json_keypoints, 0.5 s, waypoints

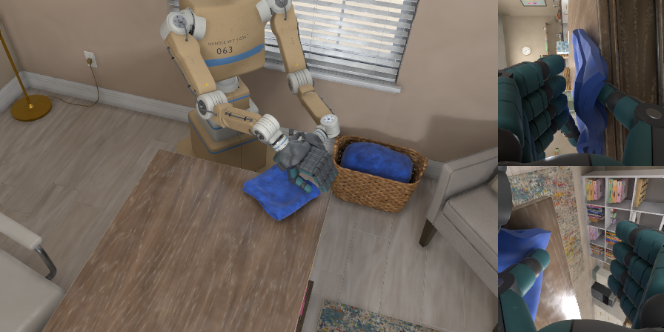R 859 -38 875, 67 42 -61, 51 34 79, 86, tips 0 -58 181, 43 54 184, 14 54 184, -14 54 184, -43 54 184. L 705 -64 817, 34 -93 -14, -5 13 -99, 39, tips 0 34 180, 43 -31 183, 14 -31 183, -14 -31 183, -43 -31 183. Camera 1728 -751 2145, -61 31 -73, 45 89 0
{"right": {"points": [778.8, -89.1, 948.6, 831.9, -56.5, 833.1, 885.8, -19.9, 917.1], "thumb": [0.0, -57.7, 180.5], "index": [42.7, 54.4, 183.5], "middle": [14.2, 54.4, 183.5], "ring": [-14.2, 54.4, 183.5], "little": [-42.7, 54.4, 183.5]}, "left": {"points": [664.6, 47.6, 834.1, 703.3, -60.2, 787.6, 706.3, -68.1, 846.5], "thumb": [0.0, 34.0, 180.0], "index": [42.7, -31.2, 183.1], "middle": [14.2, -31.2, 183.1], "ring": [-14.2, -31.2, 183.1], "little": [-42.7, -31.2, 183.1]}}

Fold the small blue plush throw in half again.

{"right": {"points": [774.5, -89.3, 946.7, 827.3, -56.8, 830.9, 881.5, -19.8, 915.4], "thumb": [0.0, -57.9, 180.6], "index": [42.7, 54.8, 183.6], "middle": [14.2, 54.8, 183.6], "ring": [-14.2, 54.8, 183.6], "little": [-42.7, 54.8, 183.6]}, "left": {"points": [664.7, 47.1, 834.1, 703.4, -60.6, 787.2, 706.4, -68.7, 846.8], "thumb": [0.0, 35.4, 180.3], "index": [42.7, -31.3, 183.6], "middle": [14.2, -31.3, 183.6], "ring": [-14.2, -31.3, 183.6], "little": [-42.7, -31.3, 183.6]}}
